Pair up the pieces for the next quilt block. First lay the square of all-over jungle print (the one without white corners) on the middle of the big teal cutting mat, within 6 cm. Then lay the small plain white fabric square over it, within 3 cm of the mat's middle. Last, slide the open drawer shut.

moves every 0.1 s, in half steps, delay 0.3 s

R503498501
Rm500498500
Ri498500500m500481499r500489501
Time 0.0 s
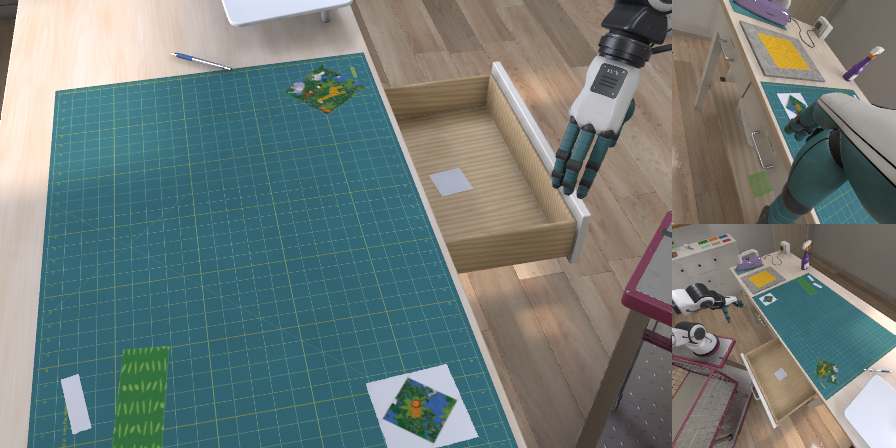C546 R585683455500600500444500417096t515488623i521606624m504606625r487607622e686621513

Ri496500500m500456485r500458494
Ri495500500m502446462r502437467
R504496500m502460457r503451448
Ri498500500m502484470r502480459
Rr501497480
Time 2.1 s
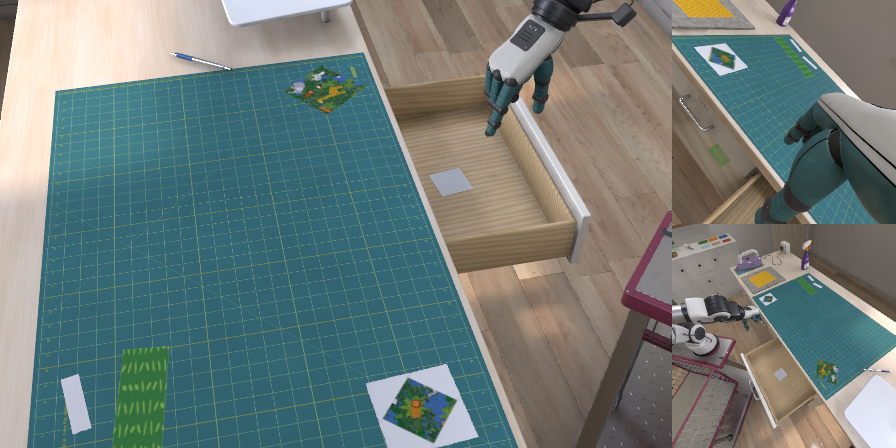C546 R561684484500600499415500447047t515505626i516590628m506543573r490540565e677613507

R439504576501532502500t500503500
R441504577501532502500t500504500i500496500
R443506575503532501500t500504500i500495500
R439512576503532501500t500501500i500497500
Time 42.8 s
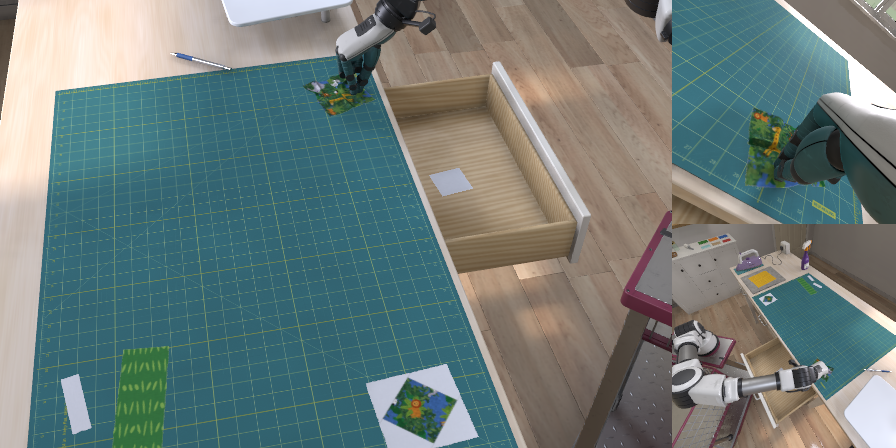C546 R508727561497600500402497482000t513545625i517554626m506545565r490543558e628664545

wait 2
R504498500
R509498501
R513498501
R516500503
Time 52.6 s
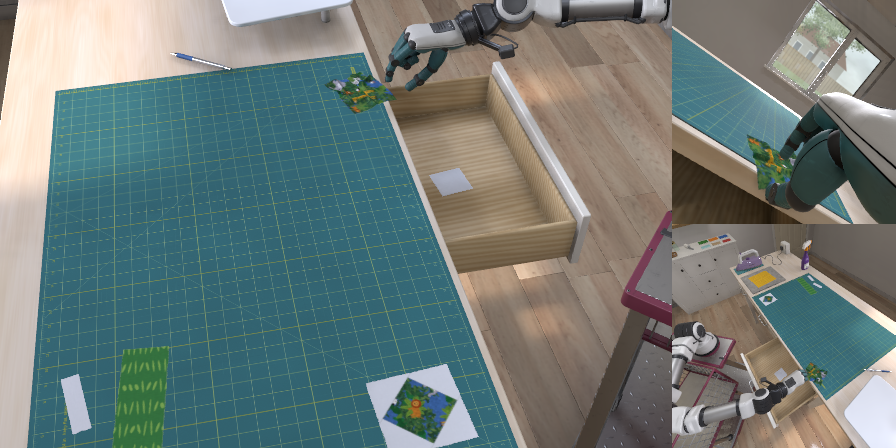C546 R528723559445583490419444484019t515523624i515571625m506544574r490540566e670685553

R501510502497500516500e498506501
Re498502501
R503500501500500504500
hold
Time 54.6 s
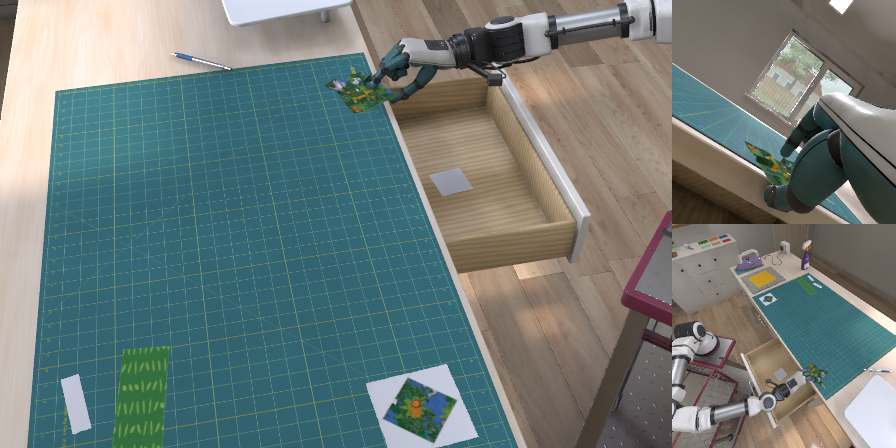C546 R521727559431571487431429487020t515523624i515571625m506543574r490540566e667689554

Rt500502500i500499500
R504496500t500506499i500495499m500500498r500500498
Rt500503500i500496500m500501500r500501500
R504496500r500500501
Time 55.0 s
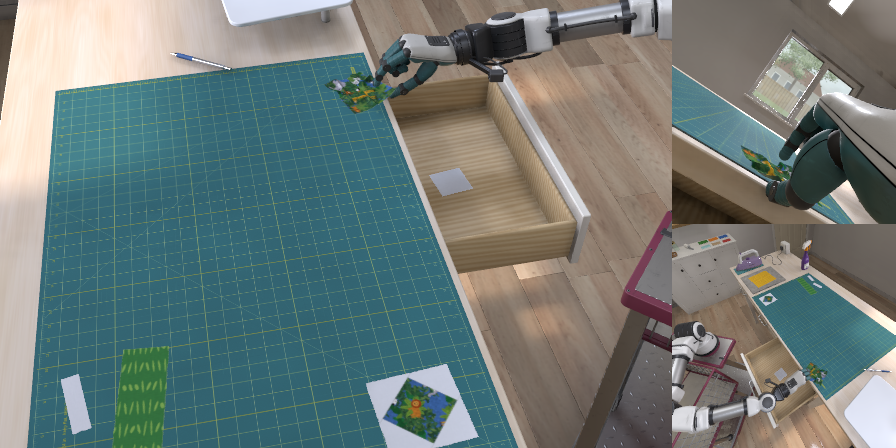C546 R521725559431571487431429487014t515527624i516568625m506543575r490540566e667687553

Rt500499500i500501500m500500501r500500501
Rt500505499i500496499m500500499r500500499
Rt500501500i500498500m500499500r500500499
Rt500505499i500495499m500500498r500500499
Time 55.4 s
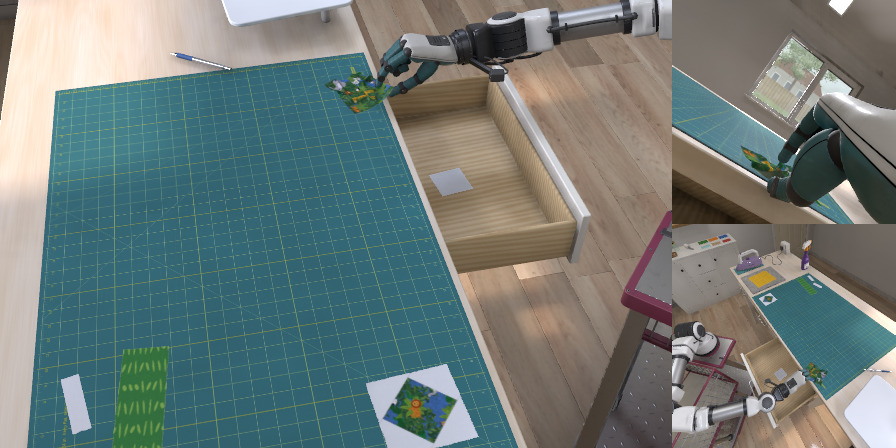C546 R522725559430571487431429487009t515530624i516564625m506544574r490540566e667687553

Rt501508498i501492498m500500497r500500497
R503498501t499500500i499500500m500500501r500500501
R503500501t499498502i499502502
R504502500t500498501i500503501m500500502r500500502
R504502500t500501501i500498501
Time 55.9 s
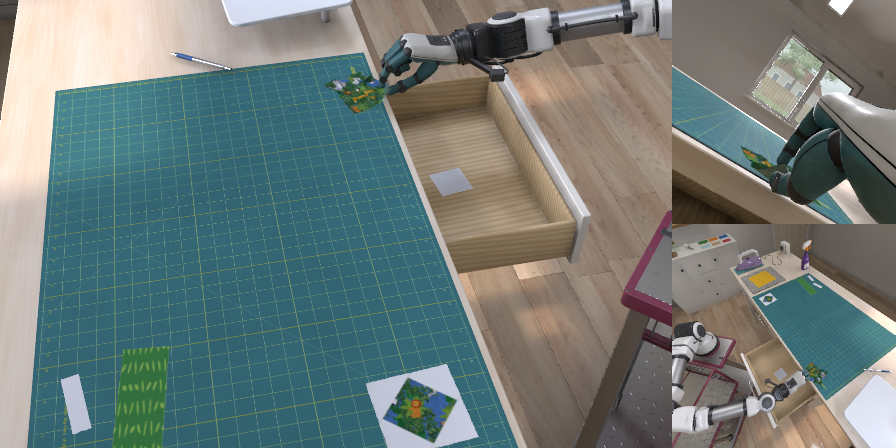C546 R522725559430571487431429487000t516537623i516557623m506544572r490540564e667687553

R504502500t500503499i500497499
R504502500t501507498i501493498m500500497r500500497
Rt500501500i500499500m499500500r500499500
Rt500503499i500497499m500500499r500500499
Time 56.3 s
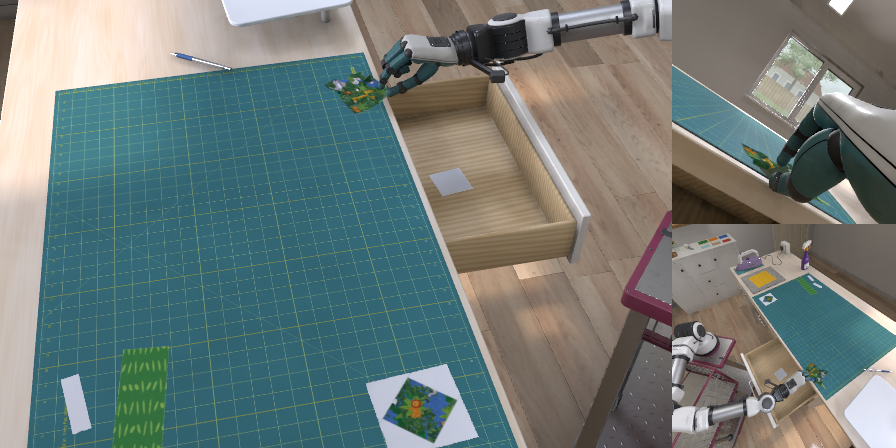C546 R522726559430571487431429487002t515535624i516560626m506543574r490540566e668688553

R502498499t500505499i501495499m500500497r500500497
Ri501494498r500500497
Rm500500497r500500497
Rm500500497r500500497
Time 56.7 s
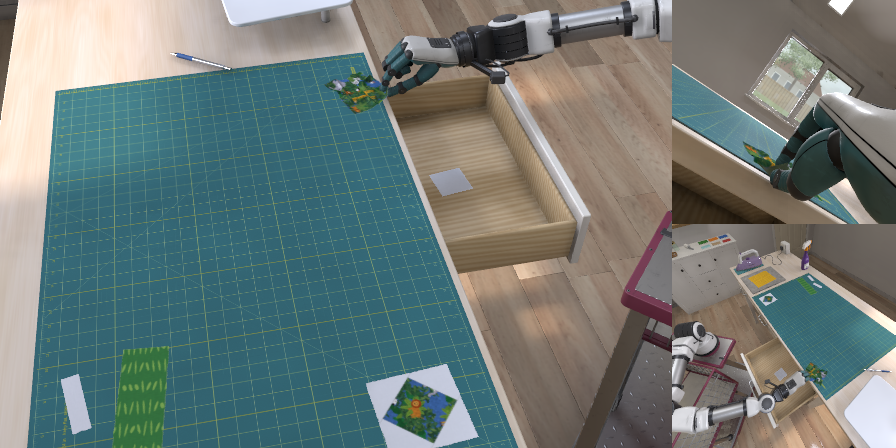C546 R522726559430571487431429487000t516539623i516555624m506543573r490540565e668688553

Rm500500497
Rt500505499i501495499m500500497r500501497
Rm500500497
Rm500500497r500501498
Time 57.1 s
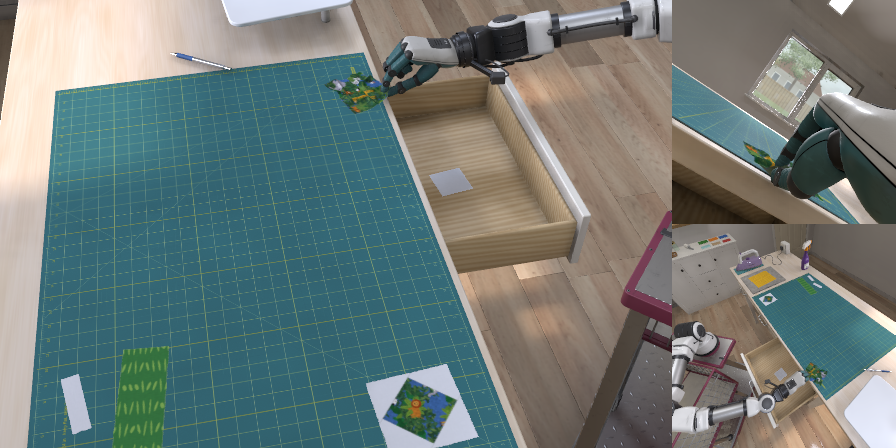C546 R522726559430571487431429487000t516540623i517554624m506544568r490540560e668688553

Rt500506498i500494498r500501498
Rm500501498
R504498500i501494498r500501499
R507498502r500501499
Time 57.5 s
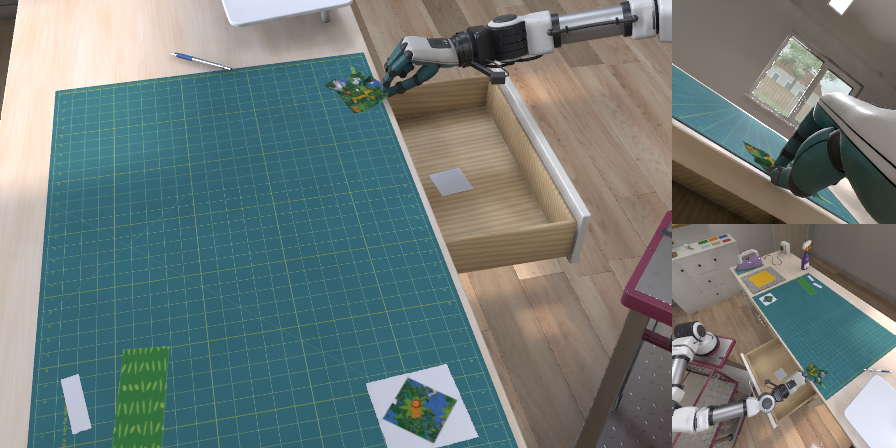C546 R522726559430571487431429487000t515540624i517554625m506544564r490541557e668688553

R509498501
R511496502
R513496501
R514498503
R514498503
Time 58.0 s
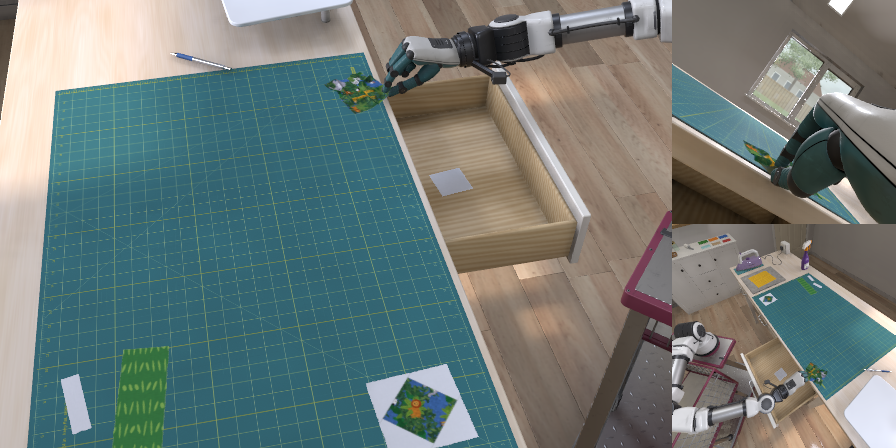C546 R523727559430571487431429487000t515540624i517553625m506545563r490543556e668688553

R516496503
R516496503
R516496503
R516496503
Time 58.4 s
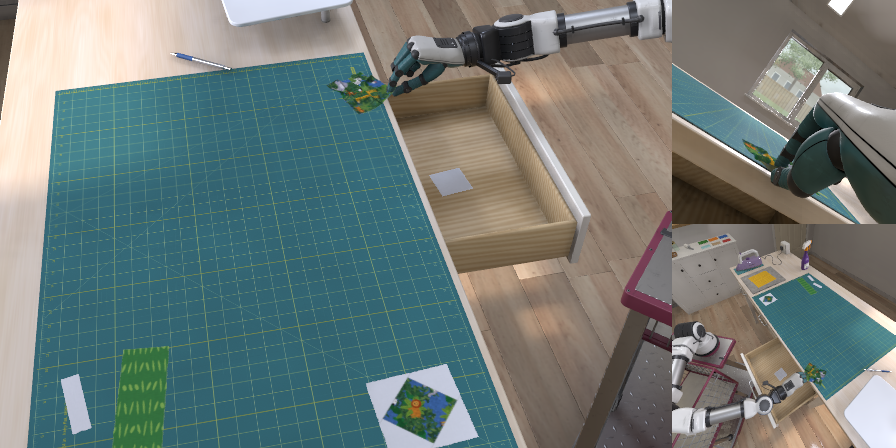C546 R525727560430571487431429487000t515540624i517553625m506545563r490543555e671688553

R514496503
hold
R504498500
hold
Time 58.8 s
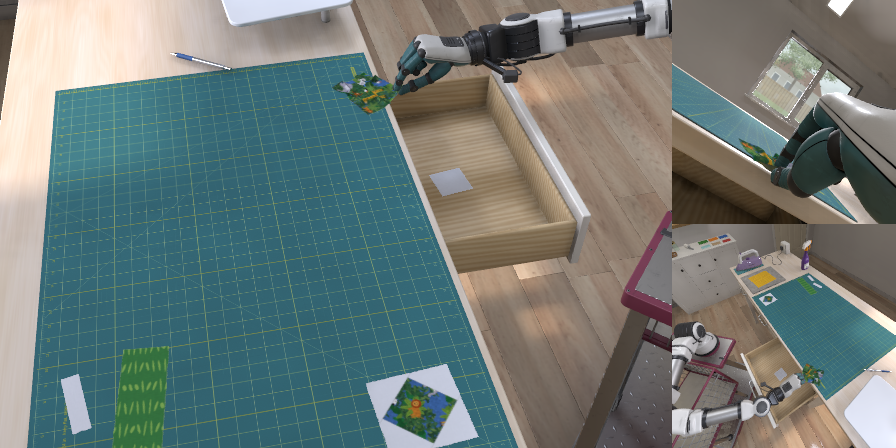C546 R528726560430571487431429487000t515540624i517553625m506545563r490543555e673688553

hold
R506496500
R509494501
R511492502
R513490501
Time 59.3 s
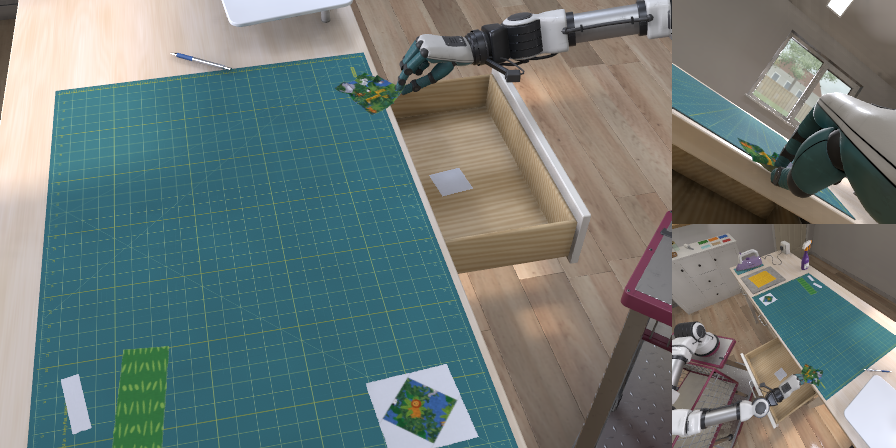C546 R529727560430571487431429487000t515540624i517553625m506545563r490543555e674688552

R518488502
R518488502
R518486502
R518486502
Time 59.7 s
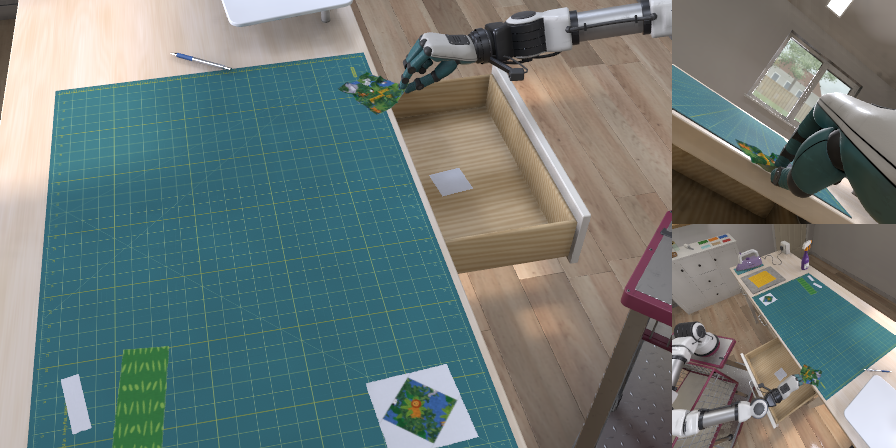C546 R531726561430571487431429487000t515540624i517553625m506545563r490543555e676687552

R518486502
R516486503
R513488501
R511488502
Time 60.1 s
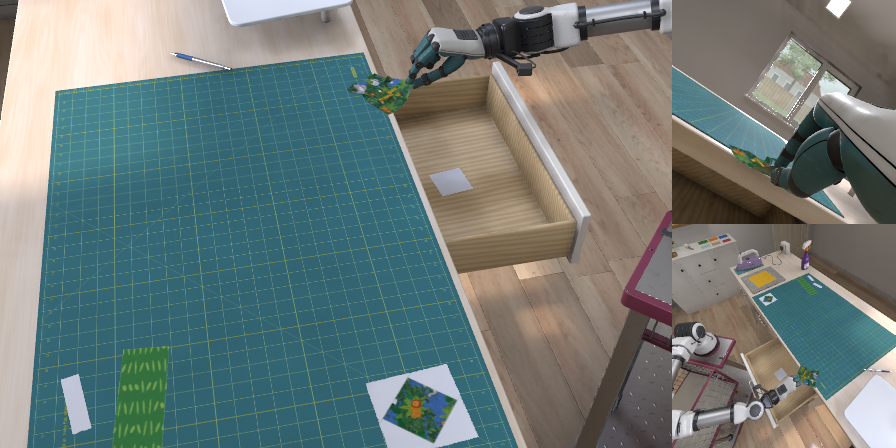C546 R535723561430571487431429487000t515540624i517553625m506545563r490543555e679685551

hold
hold
hold
hold
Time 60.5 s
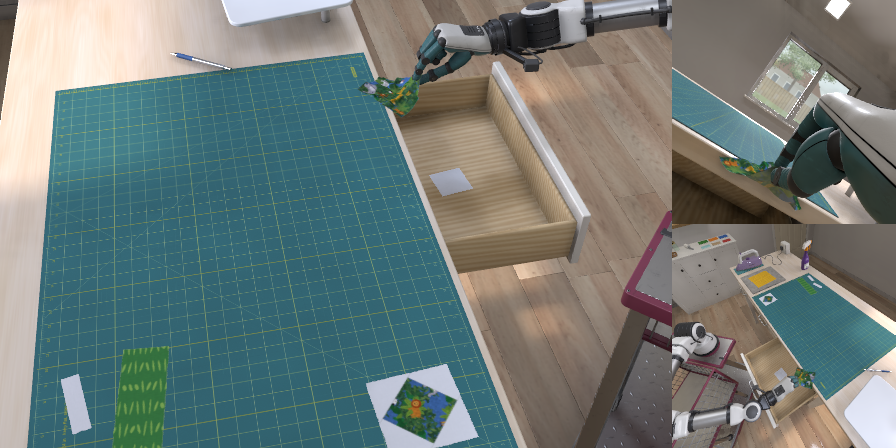C546 R537721561430571487431429487000t515540624i517553625m506545563r490543555e681683550

hold
hold
hold
hold
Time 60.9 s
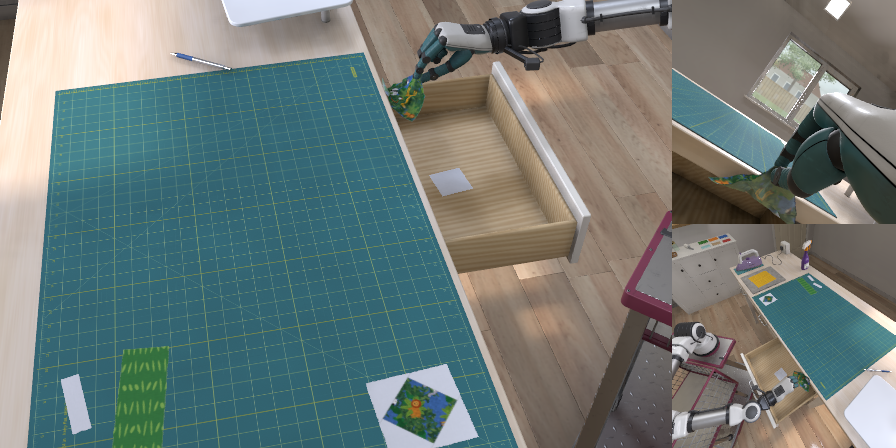C546 R537721562430571487431429487000t515540624i517553625m506545563r490543555e681683550

hold
hold
hold
hold
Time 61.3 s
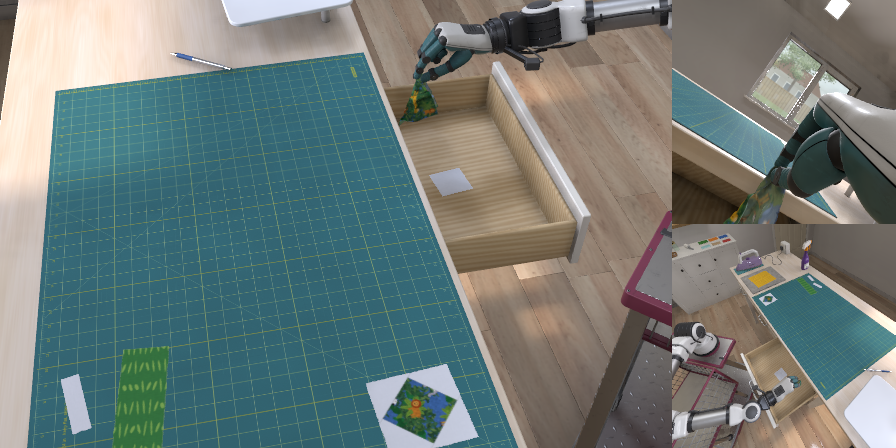C546 R537721562430571487431429487000t515540624i517553625m506545563r490543555e681683550

hold
hold
hold
hold
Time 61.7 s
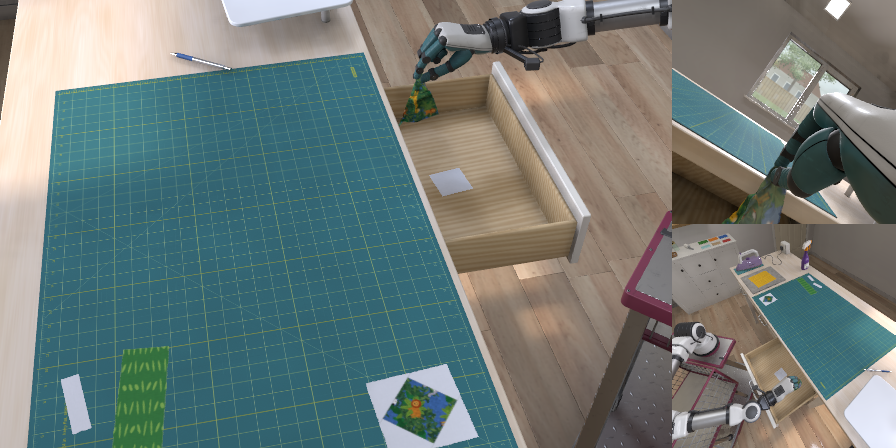C546 R537721562430571487431429487000t515540624i517553625m506545563r490543555e681683550

hold
hold
hold
hold
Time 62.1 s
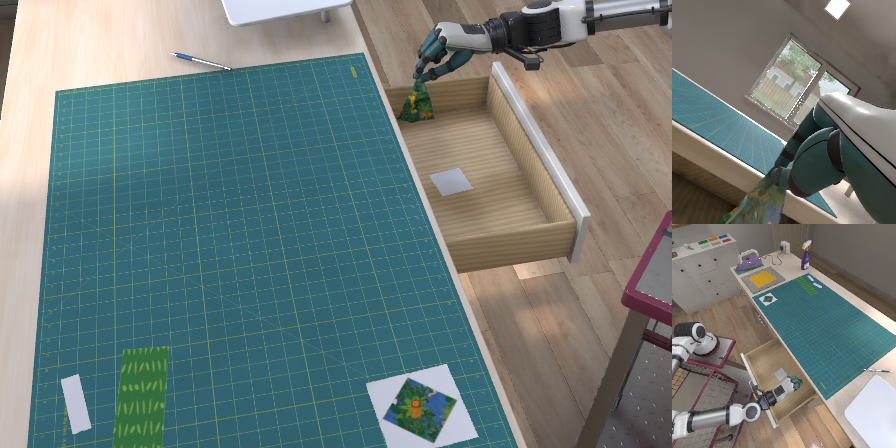C546 R537721562430571487431429487000t515540624i517553625m506545563r490543555e681683550

hold
hold
hold
hold
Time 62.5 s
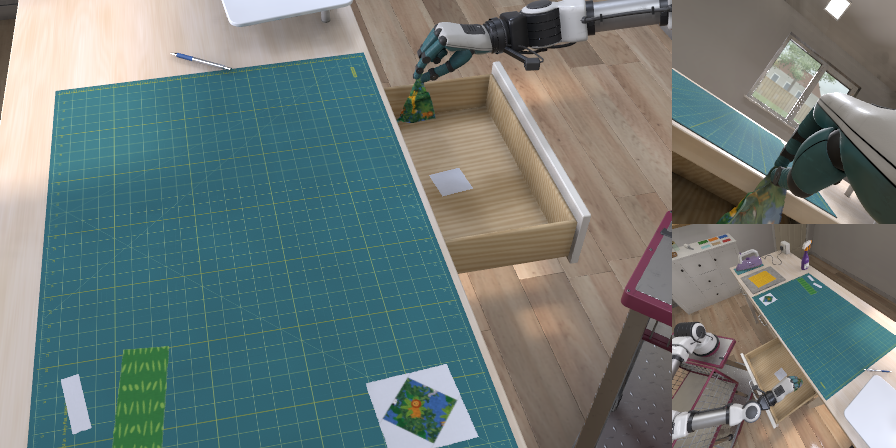C546 R537721562430571487431429487000t515540624i517553625m506545563r490543555e681683550

hold
hold
hold
hold
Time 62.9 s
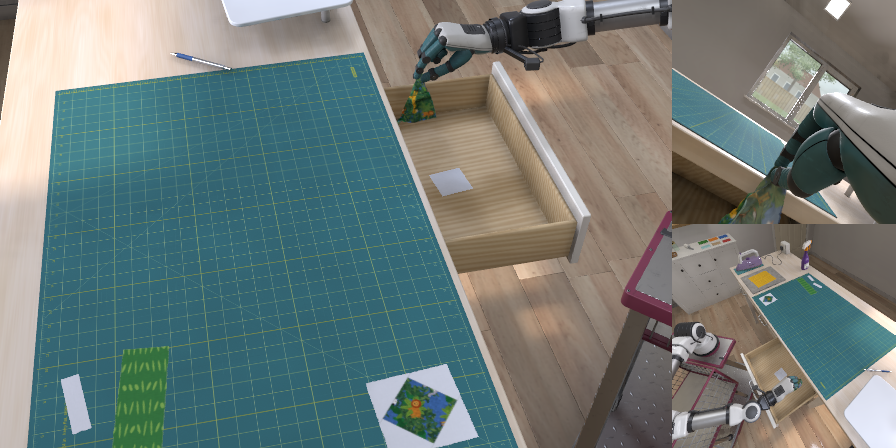C546 R537721562430571487431429487000t515540624i517553625m506545563r490543555e681683550

hold
hold
hold
R503492501
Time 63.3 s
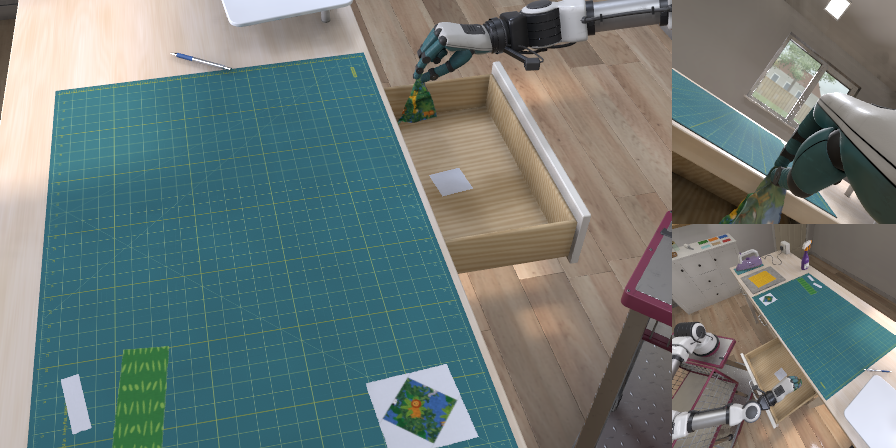C546 R537721562430571487431429487000t515540624i517553625m506545563r490543555e681683550

R503484501
R503476501
R502472499e496468495
R502466499501500497500e493462494
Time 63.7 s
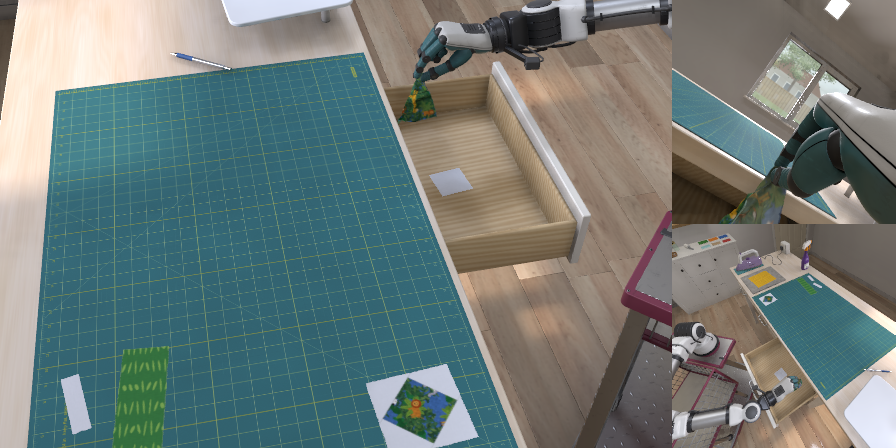C546 R537720562430571487431429487000t515540624i517553625m506545563r490543555e681682550

R500460500e495464493
R500450500e495460491
R499442496e493452488
R499438496e493448486
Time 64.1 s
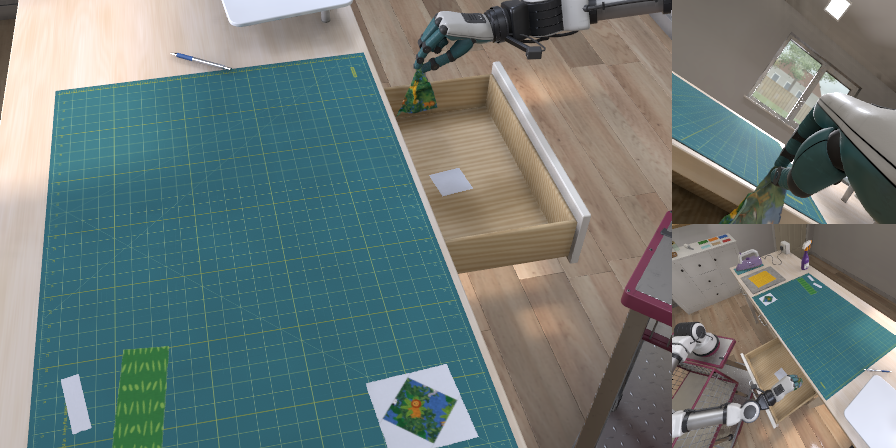C546 R537715562431572487430430487000t515540624i517553625m506545563r490543555e681677549

R494432496499500498500e488444485
R490430491501500497500
R485430484501500497500
R479434478
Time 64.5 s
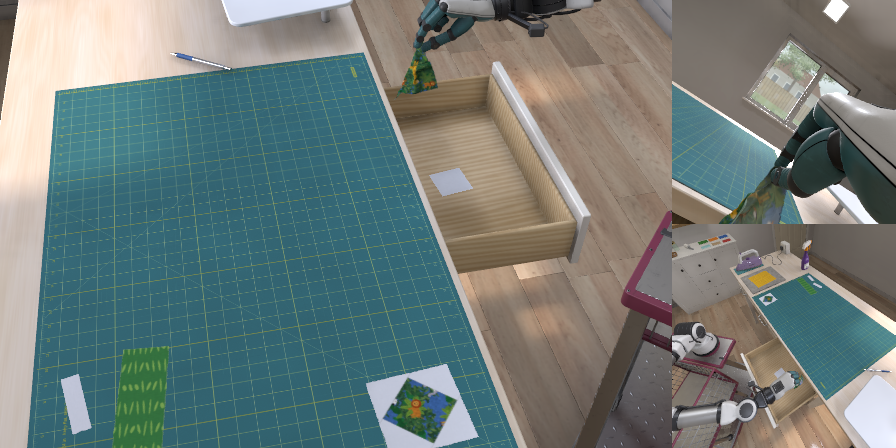C546 R536703561432572487429430487000t515540624i517553625m506545563r490543555e680667547

R470440471
R461450463499500498500
R457460459
R455470455501500497500
